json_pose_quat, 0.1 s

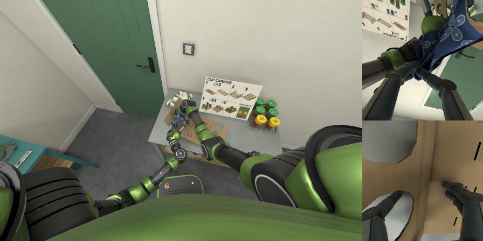R 602 -64 801, -4 -8 -100, -35 -93 9, 83, tips 0 -50 146, 12 47 146, -12 53 146. L 499 -30 1000, 94 -34 11, 35 92 -19, 0, tips 0 -5 142, 12 -12 151, -12 -24 145. Base. Head -6 60. Camera 97 -6 1684, 50 -5 -87, -10 -99 0
{"right": {"position": [0.602, -0.064, 0.801], "rotation": [0.044, 0.983, -0.176, -0.011], "gripper": 0.083, "thumb": [0.000, -0.050, 0.146], "index": [0.012, 0.047, 0.146], "middle": [-0.012, 0.053, 0.146]}, "left": {"position": [0.499, -0.030, 1.000], "rotation": [0.717, 0.052, 0.667, -0.198], "gripper": 0.000, "thumb": [0.000, -0.005, 0.142], "index": [0.012, -0.012, 0.151], "middle": [-0.012, -0.024, 0.145]}, "base": [0.000, 0.000, 0.000], "head": [-0.104, 1.046]}

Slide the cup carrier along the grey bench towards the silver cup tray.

{"right": {"position": [0.597, -0.065, 0.782], "rotation": [0.031, 0.985, -0.172, -0.005], "gripper": 0.066, "thumb": [0.000, -0.045, 0.146], "index": [0.012, 0.048, 0.147], "middle": [-0.012, 0.028, 0.148]}, "left": {"position": [0.499, -0.031, 1.004], "rotation": [0.718, 0.054, 0.665, -0.196], "thumb": [0.000, -0.024, 0.129], "index": [0.012, 0.022, 0.133]}, "head": [-0.106, 1.044]}
